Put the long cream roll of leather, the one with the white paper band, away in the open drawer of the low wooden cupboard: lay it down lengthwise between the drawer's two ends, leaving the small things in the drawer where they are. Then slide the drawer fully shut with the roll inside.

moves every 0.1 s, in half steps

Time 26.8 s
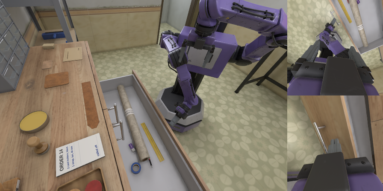C545 R555687369441558443438423487001e547582409 L556573382499600500407500536094e638536390

hold
hold
R496500499
R494500499e484504499
R491500496e480508498
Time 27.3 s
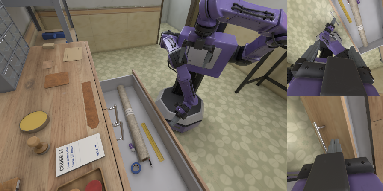C545 R554687369441557443438423487001e547582409 L556573382499600500407499536094e638536390

R489500496e474506499
R487500493e474506499
R487500493e474508499
R485500493e476506499
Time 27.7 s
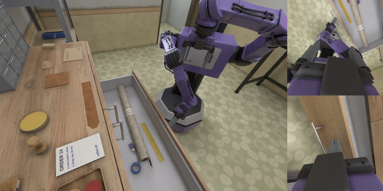C545 R552687368441558443438423487001e542584409 L556573382499600500407500536094e638536390

R485500493e478508500
R485500493e480508500
R487500493e475504501
R489500496e475508501
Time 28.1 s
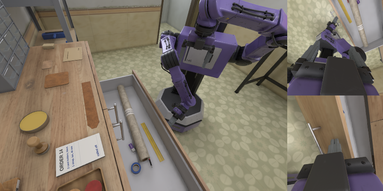C545 R550687367441558443438423487001e538585409 L556573382499600500407499536094e638536390

R489500496e477506502
R485502493e484506501
R481502492
R478502490
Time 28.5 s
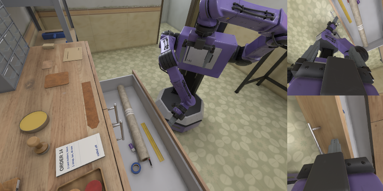C545 R549687367442558443437424486000e535586409 L557573382499600500407499535094e638536390

R476502489
R472502487 L498502498
R472502487
R470504486
